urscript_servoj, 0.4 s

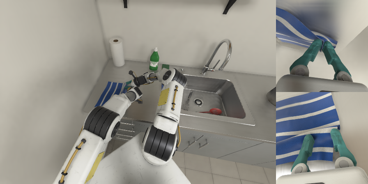R joints 58 73 36 78 33 39 62, 566 -333 946, 57 58 -58, 71 -70 -1, 35. L joints -61 61 -6 68 -33 52 -64, 427 -219 973, 46 22 -86, -57 82 -10, 2. Torso joints 762. Camera 5 -47 1657, 51 -35 -79, -57 -82 0
servoj([1.0163, 1.2782, 0.6284, 1.3606, 0.5819, 0.6781, 1.0739]) # right
rq_move(131) # right
servoj([-1.0642, 1.0663, -0.0961, 1.1948, -0.5791, 0.9054, -1.1188]) # left
rq_move(248) # left
set_torso([0.762])

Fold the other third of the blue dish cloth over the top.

servoj([1.0219, 1.2695, 0.6276, 1.3668, 0.5817, 0.6839, 1.0753]) # right
servoj([-1.0671, 1.0621, -0.0865, 1.1947, -0.5690, 0.9091, -1.1136]) # left
rq_move(247) # left
